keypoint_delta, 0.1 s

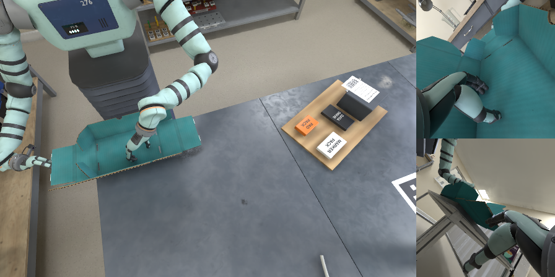R -591 759 290, 82 55 -16, 53 -84 -13, 81, tips 13 -11 103, 18 87 105, 3 89 105. L -259 708 330, 0 100 0, 72 0 70, 49, tips 13 -8 104, 18 -70 105, 3 -70 105. Base. Camera 1483, -1 88 47, 100 2 0

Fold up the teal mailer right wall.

R502482500497502505499504501t500499500i500502500m500500500 L501511499491500494512502514t501494500i500502500m499500502 B500500500
